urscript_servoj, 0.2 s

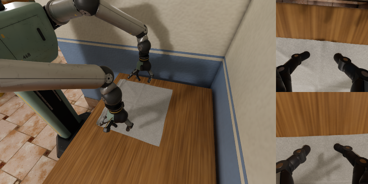R joints 103 15 -125 83 -60 16 -22, 591 -115 54, 1 0 -100, -100 0 -1, 48, tips 0 -33 145, 23 102 129, 0 32 146, -23 103 129. L joints 110 -19 139 86 53 19 24, 591 258 53, 0 -9 -100, 100 -1 0, 49, tips 0 34 145, 23 -102 129, 0 -33 147, -23 -103 129. Torso joints 715. Camera 809 -389 641, -27 64 -72, 94 33 -6
servoj([1.8034, 0.2683, -2.1884, 1.4436, -1.0428, 0.2747, -0.3833]) # right
rq_move(159) # right
set_thumb([0.000, -0.033, 0.145]) # right
set_index([0.023, 0.102, 0.129]) # right
set_middle([0.000, 0.032, 0.146]) # right
set_ring([-0.023, 0.103, 0.129]) # right
servoj([1.9216, -0.3297, 2.4346, 1.5091, 0.9301, 0.3334, 0.4176]) # left
rq_move(156) # left
set_thumb([0.000, 0.034, 0.145]) # left
set_index([0.023, -0.102, 0.129]) # left
set_middle([0.000, -0.033, 0.147]) # left
set_ring([-0.023, -0.103, 0.129]) # left
set_torso([0.715])

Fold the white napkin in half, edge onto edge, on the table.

servoj([1.7680, 0.2596, -2.1935, 1.4329, -1.0237, 0.2485, -0.3785]) # right
rq_move(158) # right
set_thumb([0.000, -0.034, 0.145]) # right
servoj([1.8867, -0.3447, 2.4326, 1.5053, 0.8970, 0.3079, 0.4229]) # left
set_thumb([0.000, 0.033, 0.145]) # left
set_index([0.023, -0.103, 0.129]) # left
set_middle([0.000, -0.032, 0.147]) # left
